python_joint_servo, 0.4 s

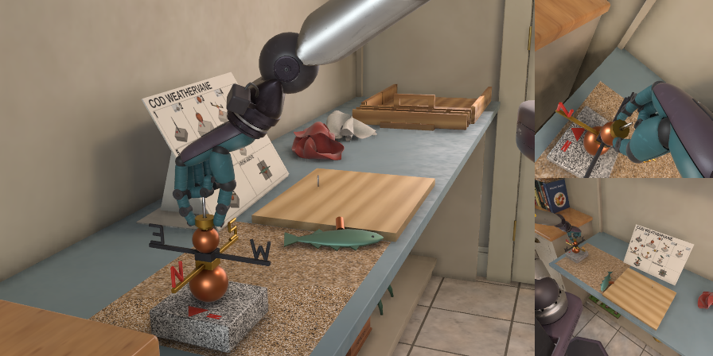R joints -51 56 -47 88 41 19 16, 654 168 966, 3 8 -100, 94 -34 1, 11, tips 11 30 125, 19 65 126, 7 45 69, -10 41 62, -21 40 56. Torso joints 755. Base. Camera 557 988 1257, 1 -96 -28, -100 0 -3
arm.servo_j([-0.885, 0.985, -0.818, 1.534, 0.711, 0.334, 0.286])
arm.gripper.move(0.011)
arm.move_thumb(0.011, 0.030, 0.125)
arm.move_index(0.019, 0.065, 0.126)
arm.move_middle(0.007, 0.045, 0.069)
arm.move_ring(-0.010, 0.041, 0.062)
arm.move_little(-0.021, 0.040, 0.056)
torso.move(0.755)
base.move(0.000, 0.000, 0.000)

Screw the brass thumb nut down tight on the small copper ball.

arm.servo_j([-0.887, 0.985, -0.820, 1.535, 0.711, 0.336, 0.287])
arm.gripper.move(0.014)
arm.move_thumb(0.018, 0.025, 0.125)
arm.move_index(0.015, 0.070, 0.126)
arm.move_ring(-0.010, 0.041, 0.063)
arm.move_little(-0.022, 0.040, 0.056)
